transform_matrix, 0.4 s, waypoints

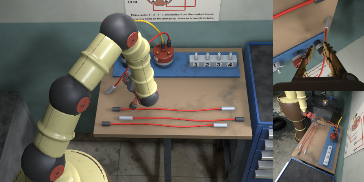R 568 -296 1049, 80 18 -57, 15 87 48, 40. Camera -588 -288 2455, 61 -1 -79, -11 -99 -7
matrix: -0.577 0.148 0.803 0.568 0.468 0.866 0.177 -0.296 -0.670 0.478 -0.569 1.049; gripper: 0.040

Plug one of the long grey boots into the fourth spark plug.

matrix: -0.519 0.541 0.661 0.561 0.767 0.637 0.080 -0.199 -0.378 0.549 -0.746 1.001
